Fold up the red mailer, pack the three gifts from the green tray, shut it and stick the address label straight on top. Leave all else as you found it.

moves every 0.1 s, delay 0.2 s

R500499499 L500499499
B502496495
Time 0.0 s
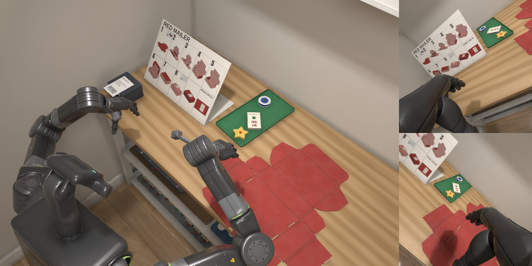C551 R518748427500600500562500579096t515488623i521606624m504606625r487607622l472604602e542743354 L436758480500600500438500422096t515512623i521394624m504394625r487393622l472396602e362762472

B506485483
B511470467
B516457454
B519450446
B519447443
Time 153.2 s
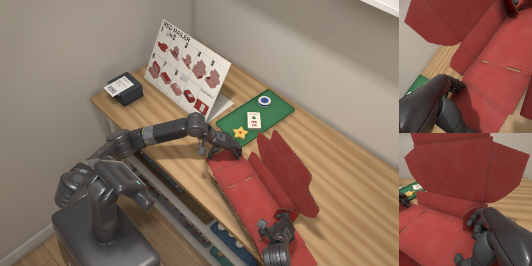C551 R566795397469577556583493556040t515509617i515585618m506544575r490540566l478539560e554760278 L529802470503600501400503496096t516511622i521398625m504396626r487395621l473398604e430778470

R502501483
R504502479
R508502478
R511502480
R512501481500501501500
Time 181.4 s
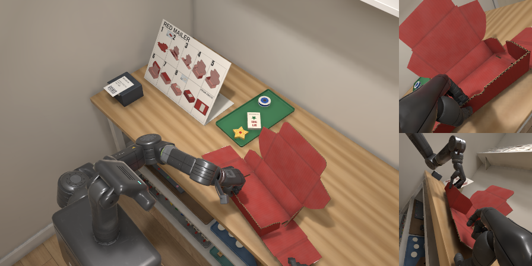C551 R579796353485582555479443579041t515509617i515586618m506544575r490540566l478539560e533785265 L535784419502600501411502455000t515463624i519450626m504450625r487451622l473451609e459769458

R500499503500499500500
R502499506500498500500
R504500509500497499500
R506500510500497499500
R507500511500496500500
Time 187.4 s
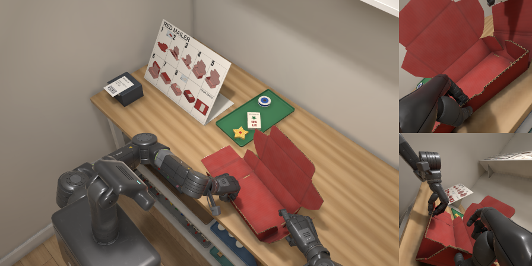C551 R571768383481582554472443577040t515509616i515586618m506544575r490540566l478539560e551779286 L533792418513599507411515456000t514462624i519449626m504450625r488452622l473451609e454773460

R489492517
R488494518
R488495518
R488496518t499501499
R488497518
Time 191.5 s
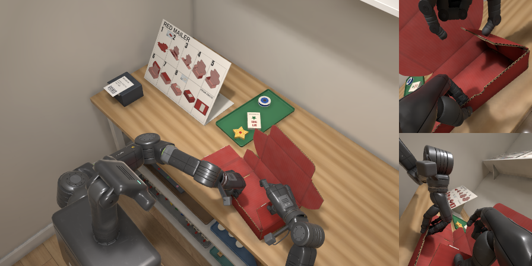C551 R559767407479582553470443576042t515508617i515586618m506544575r490540566l478539560e554781304 L535791420497600497411496455000t514462624i519449626m504450625r488452622l473451609e458770459

R498503505
R498503506
R498504506
R498504505
R498504504t500501499
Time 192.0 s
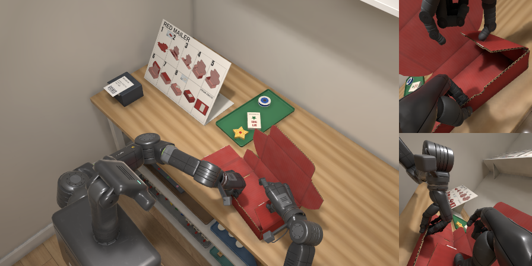C551 R559768409479582553470443576041t514509617i515586618m506544575r490540566l478539560e554782305 L535791420497600497411496455000t514462624i519449626m504450625r488452622l473451609e458770459

R498504504
R498504505
R498504505
R498504505t500499501
R498505504
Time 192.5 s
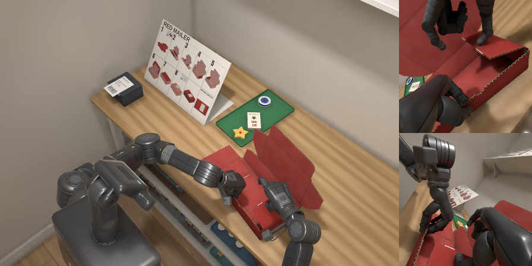C551 R558771411479582553470443577040t515510616i515586618m506544575r490540566l478539560e554783307 L535791420497600497411496455000t514462624i519449626m504450625r488452622l473451609e458770459

R498505503t500499501
R498506503
R498506503t500499500
R498506503
R498505502
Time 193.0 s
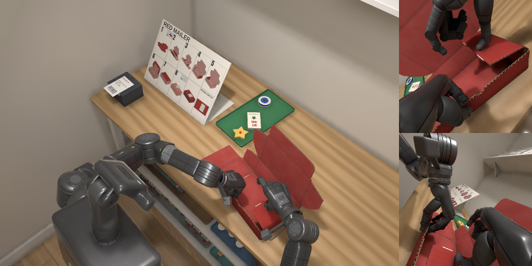C551 R558774413479582553470443576041t515509617i515586618m506544575r490540566l478539560e553785308 L535791420497600497411496455000t514462624i519449626m504450625r488452622l473451609e458770459

R498506502
R498506502
R498506502t500499501
R498504501
hold
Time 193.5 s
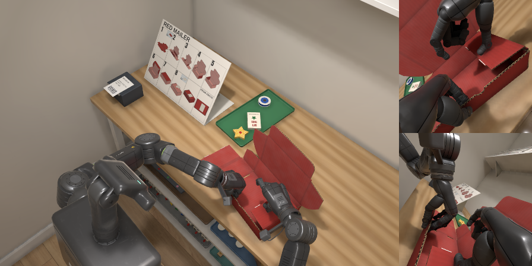C551 R558777414479582553470443576041t515509617i515586618m506544575r490540566l478539560e552786308 L535791420497600497411496455000t514462624i519449626m504450625r488452622l473451609e458770459

hold
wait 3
R500502501499500500500 Lt502479492i501514495r500502499
R501504500497500500500
R500505500
R500506499t500497500 Li498509497
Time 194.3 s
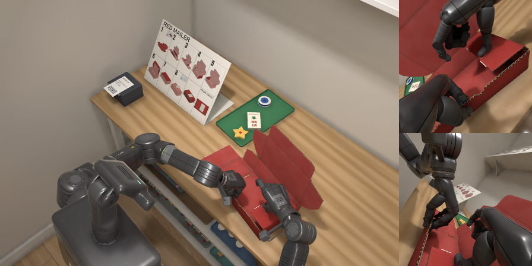C551 R558778414479582553470443577041t515509617i515586618m506544575r490540566l478539560e552786308 L535791420497600497411496455000t515462624i520449626m504450625r488452622l473451609e458770459

R500506499 L499503499500500501500
R500506499
R500507499t500494500
R499499501500500500500 L499499500500500500500
Rt499492501
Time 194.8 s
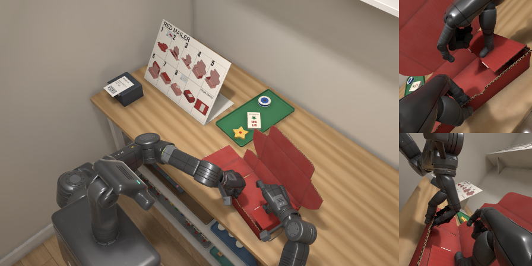C551 R558780413480584551470445578038t515512617i515586618m506544575r490540566l478539560e552786307 L535791420496600498411496455000t516463624i522450626m504450625r487452621l473451609e458770459

R499498501t499491501
L499500500
Rt499493500
hold
Rt499494500
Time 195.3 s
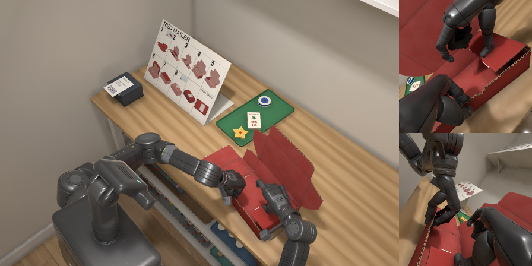C551 R558779414480584551470446578041t516509617i515586618m506544575r490540566l478539560e552786308 L535791420496600498411496455000t516463624i522450626m504450625r487452622l473451609e458770459

hold
R501498497
R504489492502499500500 Le500496502
R510480486 L500500500499500501500
R515473479503500502500 L500501501e500491504
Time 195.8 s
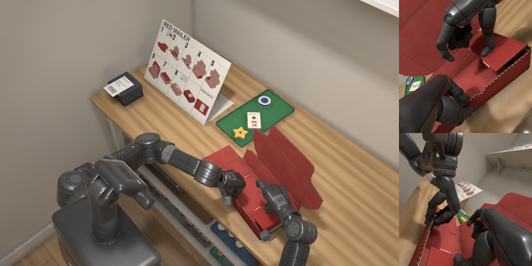C551 R559778412479583551469445578043t515506617i515586618m506544575r490540566l478539560e552786307 L535791420496600498411496455000t516463624i522450626m504450625r487452622l473451609e458769459

R519473474503502504500t499499500 L500501500499500502500
R523478469501506507500t500501500 L499501500499500502500
R526483467500509509500t500502500 L499501500
R526485467500510510500t500503500
R525487471499509511500t501504500
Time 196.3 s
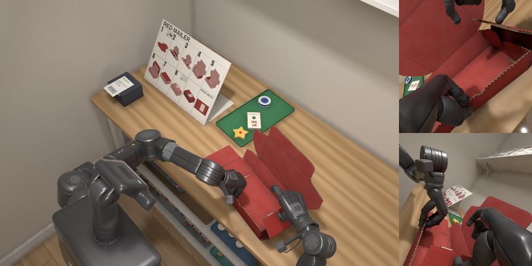C551 R568767400476580555478441577046t514504617i515586618m506544575r490540566l478539560e554782300 L535791420494600496411493454000t516463624i522450626m504450625r487452622l473451609e458767460

R521492480498509512500 Lt499478491
R517497490497509513500
R514500495497508514500
R513500497497508515500
R512501497497508514500e500494494
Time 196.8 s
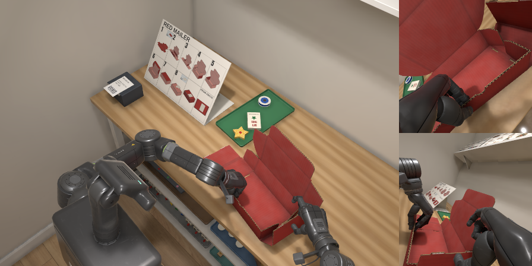C551 R580763389469576557504441580041t515508617i515586618m506544575r490540566l478539560e553779291 L535791420494600496411493454000t516463624i522450626m504450625r487452622l473451609e458767460

R512501496496509514500
R513500495496509514500
R513501496497508514500
R513501496497508514500
R512500496497508514500
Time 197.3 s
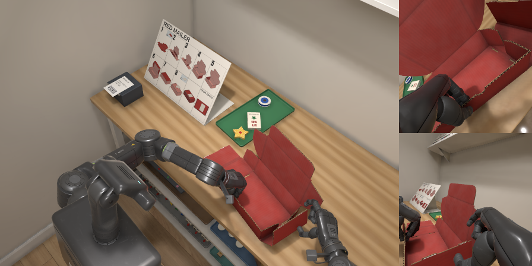C551 R587763387457568559534451581041t515508617i515586618m506544575r490540566l478539560e553776288 L535791420494600496411493454000t516463624i522450626m504450625r487452622l473451609e458767460

R512500496497509514500
R513500496496509514500
R512500495496508514500
R512500495497508514500
R512500496497508514500
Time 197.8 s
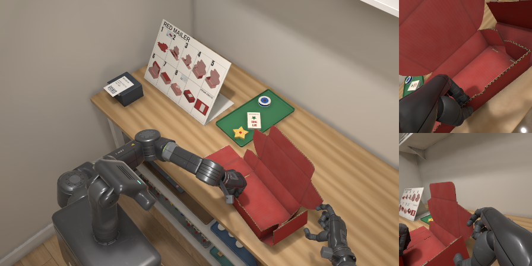C551 R593764385450561562554466577041t515508617i515586618m506544575r490540566l478539560e553774287 L535791420494600496411493454000t516463624i522450626m504450625r487452622l473451609e458767460

R513500496496509514500
R512501496496509514500
R511501496497508513500
R509500497498506511500
R506500498498505508500
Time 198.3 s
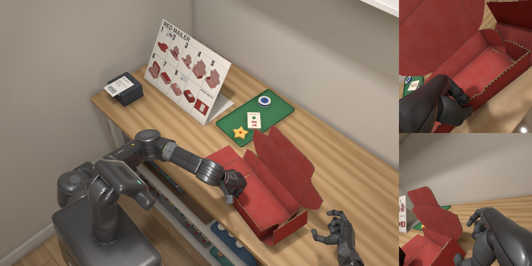C551 R600764382445551567572487568041t515508617i515586618m506544575r490540566l478539560e554772286 L535791420494600496411493454000t516463624i522450626m504450625r487452622l473451609e458767460

hold
hold
R499498500500500500500
Lm500504498r501503499
hold
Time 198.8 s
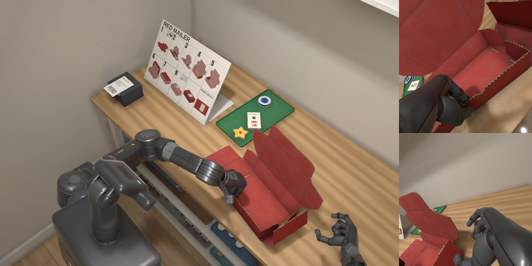C551 R603765382445547569576495564041t515508617i515586618m506544575r490540566l478539560e554771286 L535791420494600496411493454000t516463624i522450626m504450625r487452622l473451609e458767460

Rt500499501i501502501m500500502
Rt501493504i502508505m500501516r500498507l501499503
Rt500487506i504515506m498520539r499505533l501499520
Rt499483505i505516504m498544547r497534553l498518543
Rt500488503i505509502m498555534r498566546l493552543
Rt500493500m500543513r499562523l492565522
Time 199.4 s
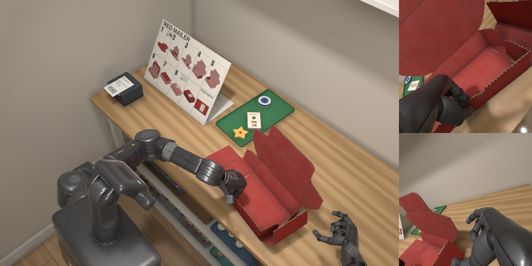C551 R603764382445547569576495564061t516499622i517598624m505551603r488538587l480536572e554771286 L535791420494600496411493455000t516463624i522450626m504450625r488452622l473451609e458767460

Rt500497500i501501500m500524501r499532503l495545502
Rm500511499r500512498l499521493
Rm500505499l500507496
hold
Rr500502500
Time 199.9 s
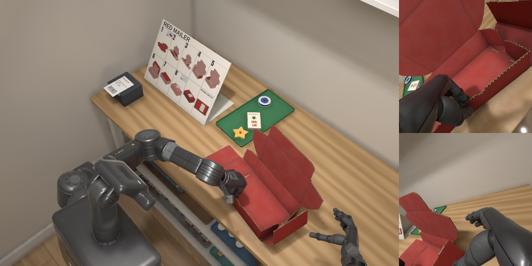C551 R603764382445547569576495564096t515488623i521604625m504606626r488605622l472602603e554771286 L535791420494600496411493455000t516463624i522450626m504450625r488452622l473451609e458767460

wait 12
Ri500502499
hold
hold
hold
hold
hold
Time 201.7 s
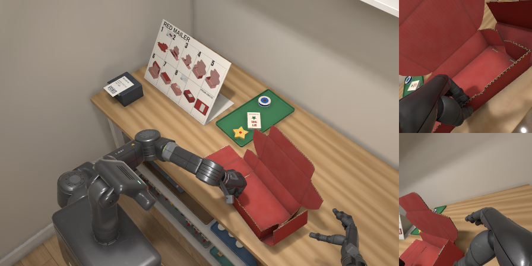C551 R603764382445547569576495564096t515488623i521601626m504607625r488607622l472604602e554771286 L535791420494600496411493455000t516463624i522450626m504450625r488452622l473451609e458767460

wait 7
R493496509
R487493518
R484491522
R483492521
R484492521 Lt498478491r500504498
R484492520
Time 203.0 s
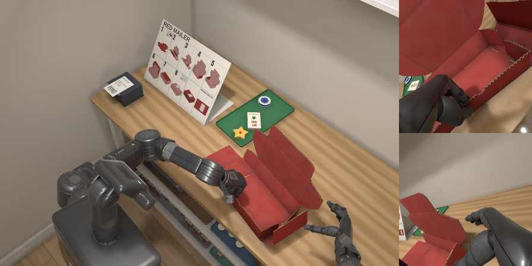C551 R598762390445547569576496564096t515488623i521601626m504607625r488607622l472604602e555771288 L535791420494600496411493455000t516463624i522450626m504450625r488452622l473451609e458767460

R486494510499501500500
R487497500
R487498493500500500500e497496485
R486497491
R484497490
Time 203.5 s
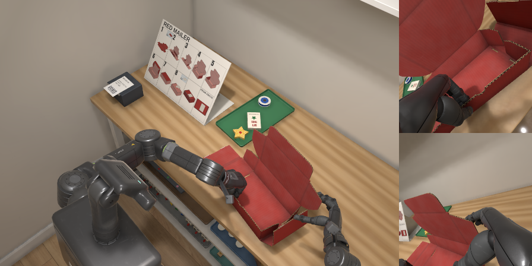C551 R592760394445547569577496564096t515488623i521602626m504607625r488607622l472604602e555771289 L535791420494600496411493455000t515463624i522450626m504450625r487453622l473451609e458767460

R483496490
R483497490
R484498490
R484500490i500505498
R484500491
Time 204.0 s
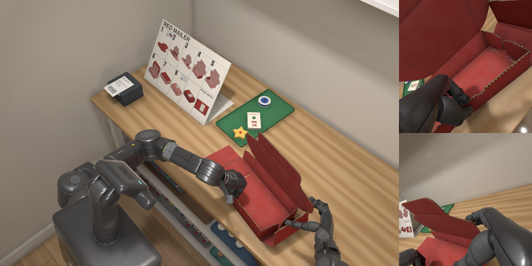C551 R584759389445547569577496564096t515488623i521602625m504607625r488607622l472604602e552768279 L535791420494600496411493455000t515463624i522450626m504450625r487453622l473451609e458767460

R485501492i500505498
R488501494
R492500497
Ri500503499
hold
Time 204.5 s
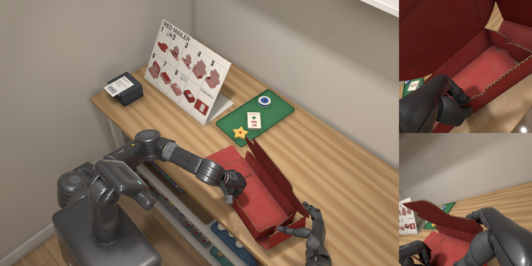C551 R577760384445547569577496564096t515488623i521606624m504607625r488607622l472604602e549765271 L535791420494600496411493455000t515463624i522451625m504450625r487452622l473451609e458767460

hold
hold
R503499498i500498500
R506499496i500498501r500499500 Lr502506497
R508499495i500498501
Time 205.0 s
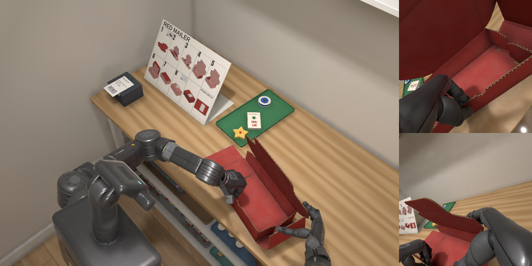C551 R577760384445547569577496564096t515488623i521609623m504607625r488608622l472604602e549765271 L535791420494600496411493455000t515463624i522451625m504450625r487452622l473451609e458767460

R508498495
R508498495i500498501
R508499494
R509500488
R510502481500500499500
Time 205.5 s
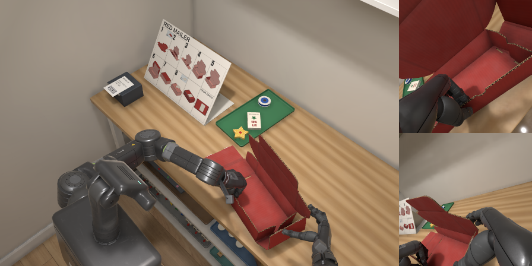C551 R582760381445547569577496564096t515488623i521606624m504607625r488606622l472604602e549766271 L535791420494600496411493455000t515463624i522451625m504450625r487452622l473451609e458767460

R509503478501498497500
R506504481502495494500
R503505486504493490500
R500506490505492488500
R497506493505491487500
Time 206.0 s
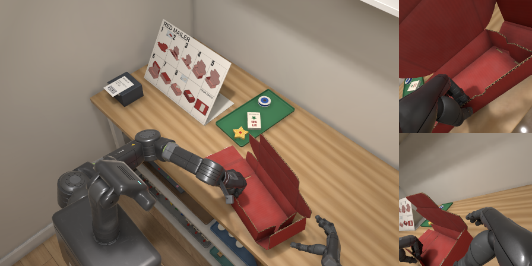C551 R587762372445549568573490567096t515488623i521606624m504607625r488607622l472604602e546765268 L535791420494600496411493455000t515463624i522451625m504450625r487452622l473451609e458767460

R497505493505491487500e498511504
R497505493505491487500
R497505493505491487500 Lt500477490
R498506493505491487500
R498505493505491487500
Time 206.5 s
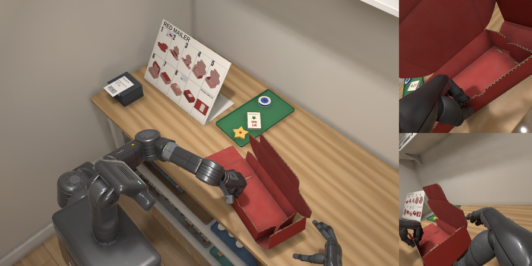C551 R586766368447556563555466576096t515488623i521606624m504607625r488607622l472604602e545773270 L535791420494600496411493455000t515463624i522451625m504450625r487452622l473451609e458767460

R498505492504491487500
R497505492504491487500
R496506494505491487500
R495506496505491487500
R494508498505491487500
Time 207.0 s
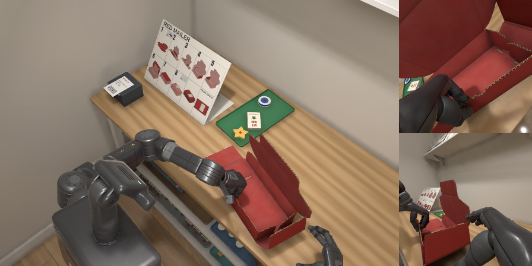C551 R585770364451563560532449580096t515488623i521606624m504607625r488607622l472604602e544778273 L535791420494600496411493455000t515463624i522451625m504450625r487452622l473451609e458767460

R494508499505491487500
R493508500505491488500
R493508500504491487500
R493508500504490487500
R493508499505491487500
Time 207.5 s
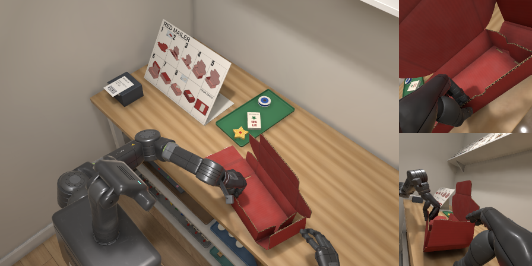C551 R583774363456568559509438578096t515488623i521606624m504607625r488607622l472604602e544782277 L535791420494600496411493455000t515463624i522451625m504450625r487452622l473451609e458767460

R493509500505491488500e500504505
R493509500505491487500
R493508500505491487500
R493508500504491488500
R494507500504492489500
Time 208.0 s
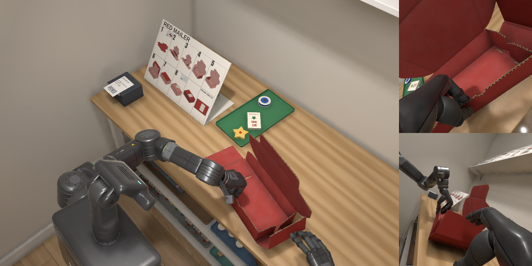C551 R580779363463572558481433572096t515488623i521606624m504607625r488607622l472604602e544785280 L535791420494600496411493455000t515463624i522451625m504450625r487452622l473451609e458767460

R495505500503494491500
hold
R498500500
R499499500500500500500
hold
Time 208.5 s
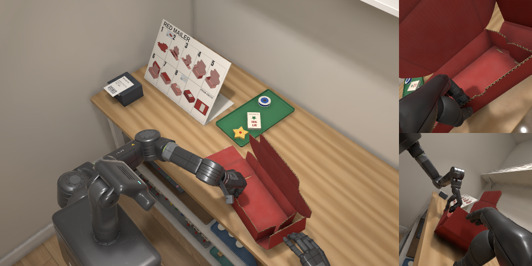C551 R579783363468574559464433565096t515488623i521606624m504607625r488607622l472604602e544787283 L535791420494600496411493455000t515463624i522451625m504450625r487452622l473451609e458767460

hold
R497498504t500511501i500495501m500494500r500495500l500497502
R495497509t500516501i500489501m500488500r500489500l501492504 Lt501477491r502507496
R492496513t500516501i500488501m500488500r500488500l501492504
R491496515t500506500i500488500m500488500r500489500
R491495516t500503500i500498500m500499500l500495502
R491495517t500512500i500496500m500497500r500494500l500494503
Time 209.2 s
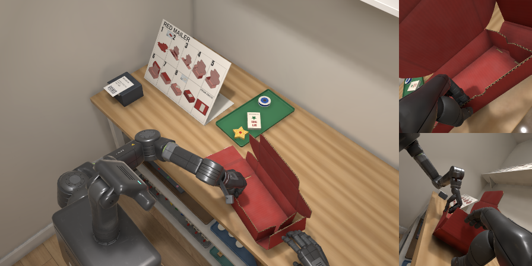C551 R577782367468574558464433565076t515504624i521594625m504595625r488595622l473597606e545787284 L535791420494600496411493455000t515463624i522451625m504450625r488452622l473451609e458767460

R490495517t500503500m500498500r500499500l500493503 Lr501506497
R490496516i500495500m500495500r500497500 L499501500
R490496515m500495500
R490497516t500508500i500496500m500498500
R490498516t500499500i500499500m500498500
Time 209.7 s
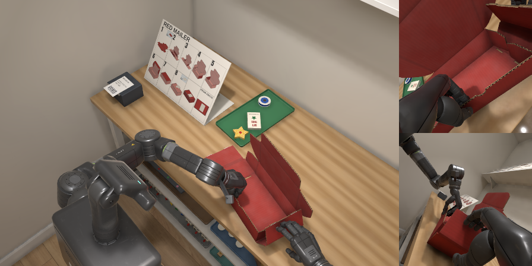C551 R573780375468574559464433565065t515508624i521588625m504589625r488589622l472589609e545789288 L535791420494600496411493455000t515464624i522451625m504450625r487452622l473451609e458767460

R490499516
R489502515t500495500e500502506
R489503516m500499500
R490503515
R490504516
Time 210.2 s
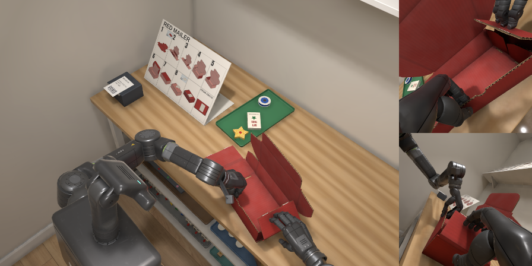C551 R567781384468574559464433565063t515508624i521586625m504587625r488587622l473588610e545791292 L535791420494600496411493455000t515464624i522451625m504450625r487452622l473451609e458766460

R490506515499499499500
R491509513498499498500
R492511512496500497500
R493511511495500497500 Lt502476490
R495510508493500496500
